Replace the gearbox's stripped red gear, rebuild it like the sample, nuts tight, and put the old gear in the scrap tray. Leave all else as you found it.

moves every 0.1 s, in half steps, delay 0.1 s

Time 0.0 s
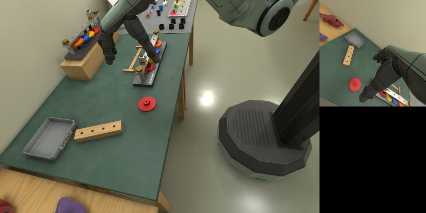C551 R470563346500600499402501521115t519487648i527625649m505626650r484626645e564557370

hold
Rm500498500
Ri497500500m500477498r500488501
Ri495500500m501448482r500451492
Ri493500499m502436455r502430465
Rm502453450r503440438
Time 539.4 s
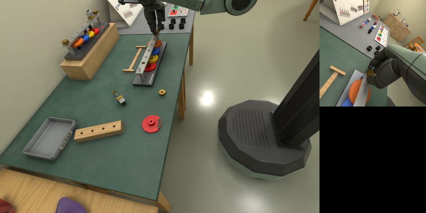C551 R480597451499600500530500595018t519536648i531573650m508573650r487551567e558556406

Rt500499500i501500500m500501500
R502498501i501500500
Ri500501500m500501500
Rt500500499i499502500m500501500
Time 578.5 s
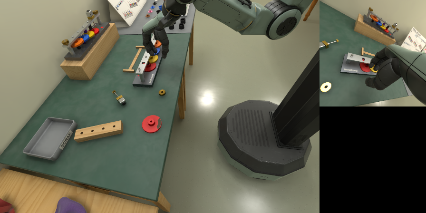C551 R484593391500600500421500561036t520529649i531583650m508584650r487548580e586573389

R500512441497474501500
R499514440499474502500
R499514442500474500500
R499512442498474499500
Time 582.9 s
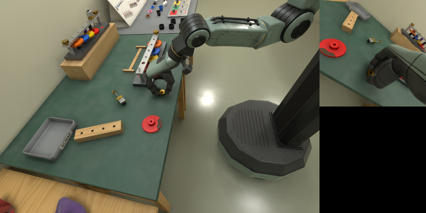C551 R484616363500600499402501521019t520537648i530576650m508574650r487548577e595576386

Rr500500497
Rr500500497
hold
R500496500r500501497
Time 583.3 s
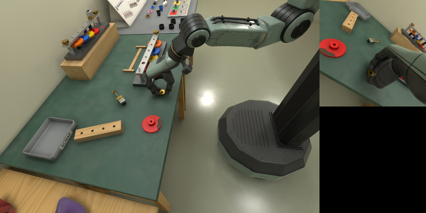C551 R484616363500600499402501521019t520536648i531575649m508574650r487548573e595576386

R500490500
R500482500
R497474501r500501498
R495466504
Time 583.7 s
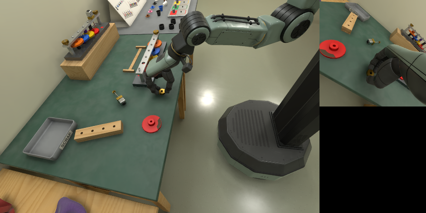C551 R484614363500600499402500521019t520536649i531575649m508574650r487549570e595576386

R494460506
R493458507r499501499
R492458509
R493458510
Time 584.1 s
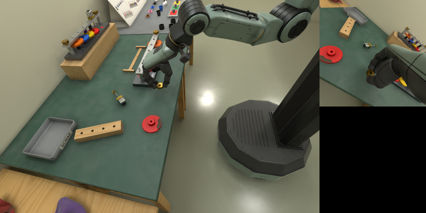C551 R483606364500600499402500521019t520536649i531575649m508574650r487550568e592575385

R495458508
R490464508
R484470514
R477474516
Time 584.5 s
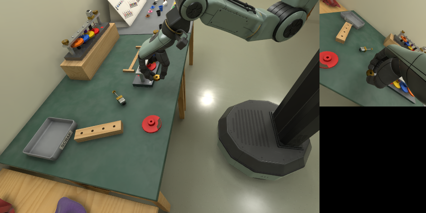C551 R481597366500600499402500521019t520536649i531575649m508574650r486551568e588574385

R473480520
R470484524
R469482525
R468484527
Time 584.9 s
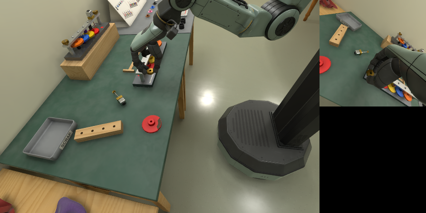C551 R475592371500600499402501521019t520536649i531575649m508574650r486551568e582571386

R468490527
R470496528
R470498528
R472502525
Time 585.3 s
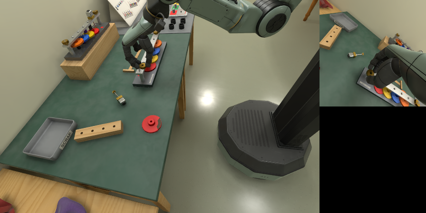C551 R468590377501600499402501521019t520536649i531575649m508574650r486551568e575568387

R476504518
R485508512
R495510504
R500508500
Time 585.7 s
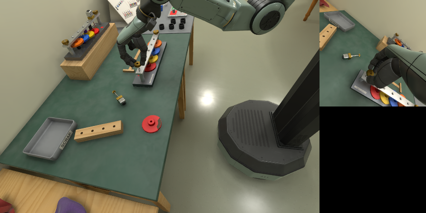C551 R463591381501600499402501521019t520536649i531575649m508574650r486551568e572567389

hold
hold
hold
R500502500
R500504500
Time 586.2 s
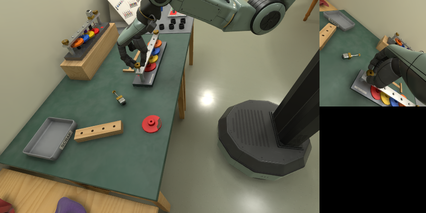C551 R463592381500600499402501521019t520536649i531575649m508574650r486551568e573567389

R500504500
R498504499
hold
R500502500
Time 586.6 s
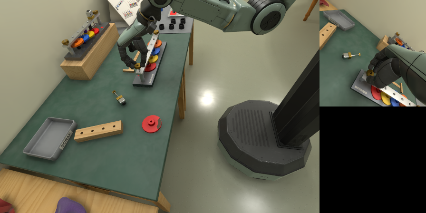C551 R463593381500600499402501521019t520536649i531575649m508574650r486551568e573567389

R500500500
hold
hold
hold
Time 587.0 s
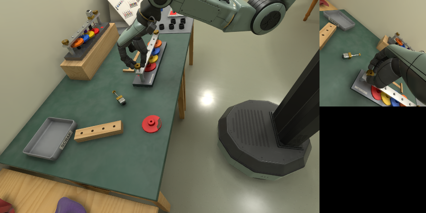C551 R463593381500600499402501521019t520536649i531575649m508574650r486551568e573567389

hold
hold
hold
R503500499
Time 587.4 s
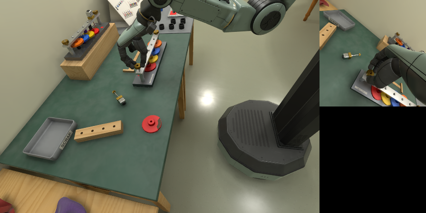C551 R463593381500600499402501521019t520536649i531575649m508574650r486551568e573567389

hold
R503500499
Rt501507498r500501499
R502502501
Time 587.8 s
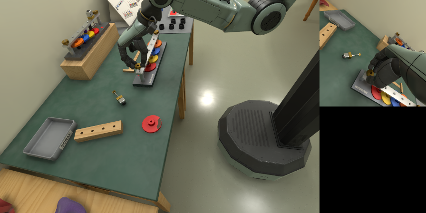C551 R463593381500600499402501521019t520536648i531575649m508574650r486551568e573567389

R502504501
hold
R500498500
hold
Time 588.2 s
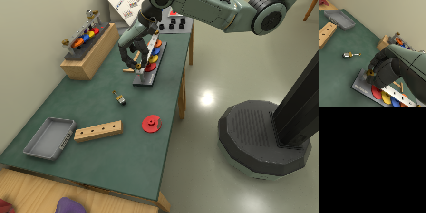C551 R464594381500600499402501521019t520536648i531575649m508574650r486552567e573567389

hold
hold
hold
hold
R501500498
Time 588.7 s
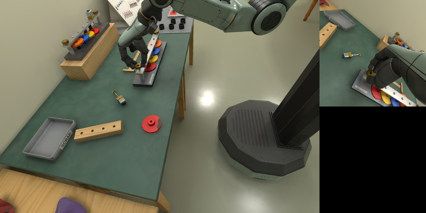C551 R463593381500600499402501521019t520536648i531575649m508574650r486552567e573567389

hold
hold
R499502497
hold
